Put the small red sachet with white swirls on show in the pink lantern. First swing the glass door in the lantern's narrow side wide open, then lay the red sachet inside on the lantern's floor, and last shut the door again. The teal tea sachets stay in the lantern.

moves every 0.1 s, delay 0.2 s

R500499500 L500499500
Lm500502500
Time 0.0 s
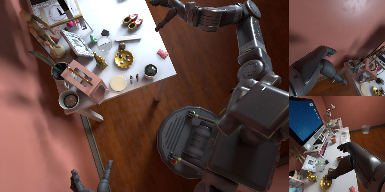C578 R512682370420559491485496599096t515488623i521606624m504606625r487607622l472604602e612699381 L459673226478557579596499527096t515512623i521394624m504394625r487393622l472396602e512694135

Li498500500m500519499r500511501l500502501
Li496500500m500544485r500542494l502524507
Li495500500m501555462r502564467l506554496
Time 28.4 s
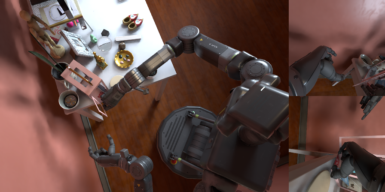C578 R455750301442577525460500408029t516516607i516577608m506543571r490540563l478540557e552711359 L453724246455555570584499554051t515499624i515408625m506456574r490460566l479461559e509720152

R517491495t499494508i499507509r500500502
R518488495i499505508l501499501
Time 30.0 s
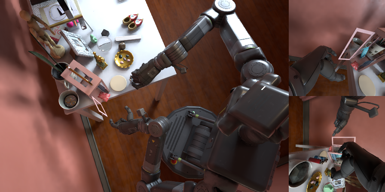C578 R496719324441575531452499412039t515510615i515584616m506543574r490540566l479539559e593692384 L474736282454564562575491565051t515499624i515408625m506456574r490460566l479461559e509743204

R536498540502506502500 L495514532499496496500e504497532
R535498540502505502500 L491513530499497496500e502494529
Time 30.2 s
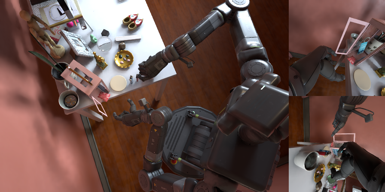C578 R502719330442574533450499413039t515510615i515584616m506543574r490540566l479539559e600690384 L475738288454566560573490567051t515499624i515408625m506456574r490460566l479461559e510743209

R532498537501505501500 L491511524500497497500e501495522
R528498532501505501500 L492509517500498498500
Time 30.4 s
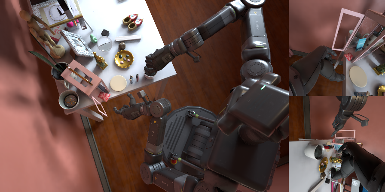C578 R509718339442573537446500416039t515510615i515584616m506543574r490540566l479539559e613685384 L474741295454567558571488570051t515499624i515408625m506456574r490460566l479461559e511743216

R521498524501504501500 L493508511
R515499516 L494506506
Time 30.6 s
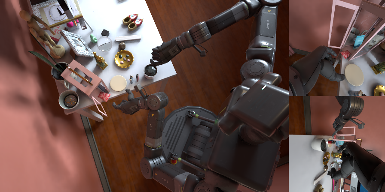C578 R516718347442572539444500417039t515510615i515584616m506543574r490540566l479539559e625678382 L472744300455569557569487571051t515499624i515408625m506456574r490460566l479461559e511742221

R508499508500501500500 L496504502
hold
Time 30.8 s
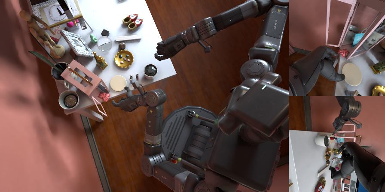C578 R521718353443571541441500419039t515510615i515584616m506543574r490540566l479539559e633673379 L471745303455569556568487572051t515499624i515408625m506456574r490460566l479461559e511741223

R500499499
hold
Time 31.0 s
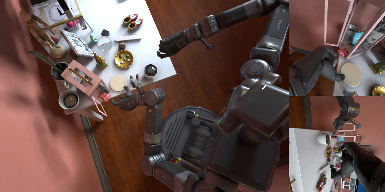C578 R522718355443571542441499420039t515510615i515584616m506543574r490540566l479539559e636671378 L470747304455569556569487572051t515499624i515408625m506456574r490460566l479461559e511741223

hold
hold
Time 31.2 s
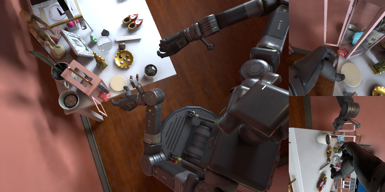C578 R523718355443571542440499420039t515510615i515584616m506543574r490540566l479539559e636671378 L470747304455569556569487572051t515499624i515408625m506456574r490460566l479461559e511741223

hold
R499499498 L501498498
R499499497
hold
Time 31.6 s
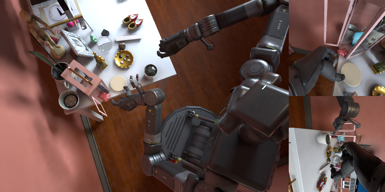C578 R522718355443571542440499420039t515510615i515584616m506543574r490540566l479539559e636671378 L470747304455569556569487572051t515499624i515408625m506456574r490460566l479461559e511741223

hold
hold
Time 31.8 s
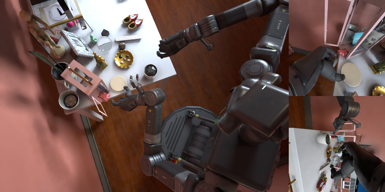C578 R522718355443571542440499420039t515510615i515584616m506543574r490540566l479539559e635672378 L470746304455569556569487572051t515499624i515408625m506456574r490460566l479461559e511741223

L498499504
L496499509501499500500
L494499510
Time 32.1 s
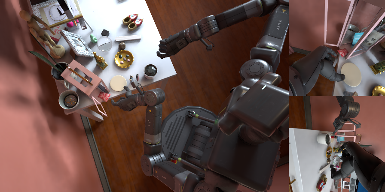C578 R522718354443571542440499420039t515510615i515584616m506543574r490540566l479539559e635672378 L470746304455569556569487572051t515499624i515408625m506456574r490460566l479461559e511741223

L493499506
L492499502
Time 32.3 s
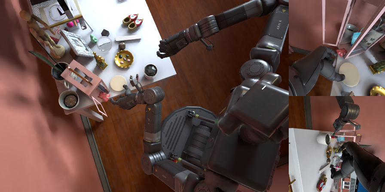C578 R522718354443571542440499420039t515510615i515584616m506543574r490540566l479539559e635672378 L469746306454569556568486572051t515499624i515408625m506456574r490460566l479461559e511741225

L492499501
L492499501
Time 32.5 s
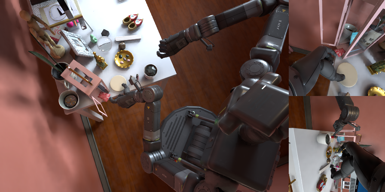C578 R522718355443571542440499420039t515510615i515584616m506543574r490540566l479539559e635672378 L467746307454569556568486572051t515499624i515408625m506456574r490460566l479461559e511740226

L492498502
L493497502
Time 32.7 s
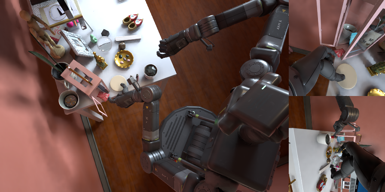C578 R522718354443571542440499420039t515510615i515584616m506543574r490540566l479539559e635672378 L465747308454569556568486572051t515499624i515408625m506456574r490460566l479461559e511740226

L494496501
L494496501
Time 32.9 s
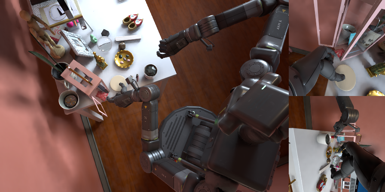C578 R522718354443571542440499420039t515510615i515584616m506543574r490540566l479539559e635672378 L464746308454569556568486572051t515499624i515408625m506456574r490460566l479461559e510739227

L494496501
L494497501
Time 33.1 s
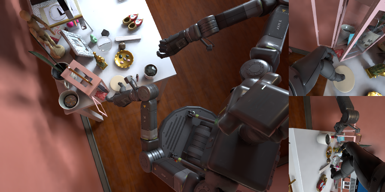C578 R522718355443571542440499420039t515510615i515584616m506543574r490540566l479539559e635672378 L463746309454569556568486572051t515499624i515408625m506456574r490460566l479461559e510739227

L494498501e495495502
L493499502
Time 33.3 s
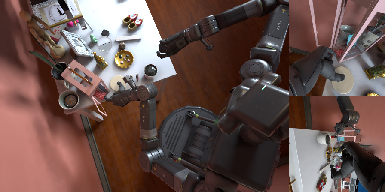C578 R522718355443571542440499420039t515510615i515584616m506543574r490540566l479539559e635672378 L461745309454569556568486572051t515499624i515408625m506456574r490460566l479461559e509738228

L494499502
L496499500
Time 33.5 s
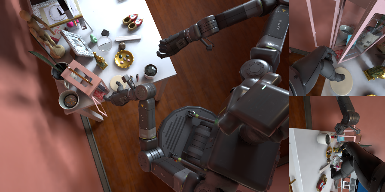C578 R522718355443571542440499420039t515510615i515584616m506543574r490540566l479539559e635672378 L460745310454569556568486572051t515499624i515408625m506456574r490460566l479461559e508738228

hold
hold
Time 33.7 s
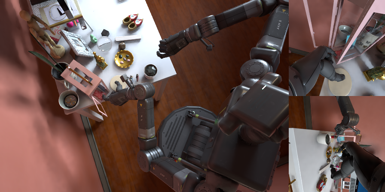C578 R522718355443571542440499420039t515510615i515584616m506543574r490540566l479539559e635672378 L459745310454569556568486572051t515499624i515408625m506456574r490460566l479461559e508737229

hold
L507494495
L513489490
